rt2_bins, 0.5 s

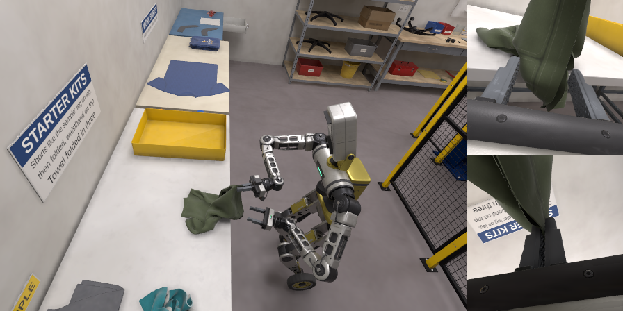R 523 68 1014, 98 21 1, -21 98 5, 3. L 443 109 854, 96 -28 3, -28 -96 0, 60. Base. Camera 687 883 2010, -10 -72 -68, -99 4 11

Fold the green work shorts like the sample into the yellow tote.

0 128 128 128 128 128 128 254 133 117 131 126 122 143 83 128 128 128
